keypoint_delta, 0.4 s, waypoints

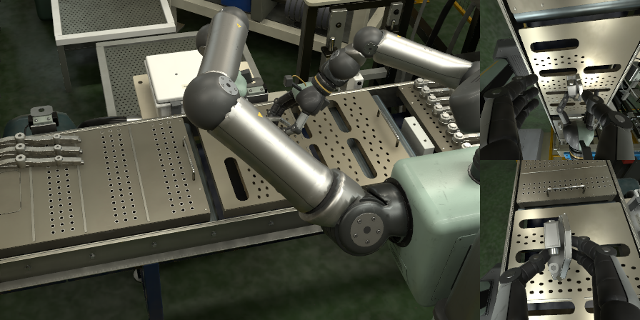R 137 1116 1251, -64 75 -16, -25 0 97, 23, tips 0 -24 144, 23 17 146, 0 17 147, -23 77 146. L 39 1030 1186, 30 95 4, -8 -2 100, 70, tips 0 45 145, 23 -43 147, 0 -43 147, -23 -43 147. Camera 1347, 2 70 71, 100 -3 0

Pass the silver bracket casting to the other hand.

R507493502498500513505500485t500520493i500486495m500480492r500500500 L518503521492499510519495506t500500500i500500500m500500500r500500500
